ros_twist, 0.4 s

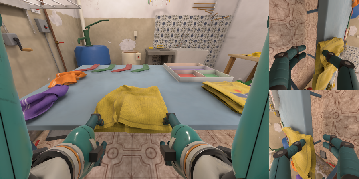R 389 -96 -8, 78 0 -62, -62 0 -78, 46, tips 0 -32 145, 12 31 147, -12 31 146. L 389 104 -10, 78 0 -62, 62 0 78, 44, tips 0 31 145, 12 -31 147, -12 -30 147. Base. Head 0 29. Camera 199 0 248, 88 0 -48, 0 -100 0

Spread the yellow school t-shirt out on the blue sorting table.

right_twist: {linear: {x: 0.005, y: 0.000, z: 0.005}, angular: {x: 0.00, y: 0.00, z: 0.00}}
right_gripper: {position: 0.036}
right_thumb: {thumb_x: 0.000, thumb_y: 0.011, thumb_z: 0.001}
right_index: {index_x: 0.000, index_y: -0.013, index_z: 0.000}
right_middle: {middle_x: 0.000, middle_y: -0.014, middle_z: 0.000}
left_twist: {linear: {x: 0.005, y: 0.000, z: 0.006}, angular: {x: 0.00, y: 0.00, z: 0.00}}
left_gripper: {position: 0.039}
left_thumb: {thumb_x: 0.000, thumb_y: -0.002, thumb_z: 0.001}
left_index: {index_x: 0.000, index_y: 0.008, index_z: 0.000}
left_middle: {middle_x: 0.000, middle_y: 0.005, middle_z: 0.000}
cmd_vel: {linear: {x: 0.000, y: 0.000}, angular: {z: 0.000}}
head: {pan: 0.00, tilt: 0.00}
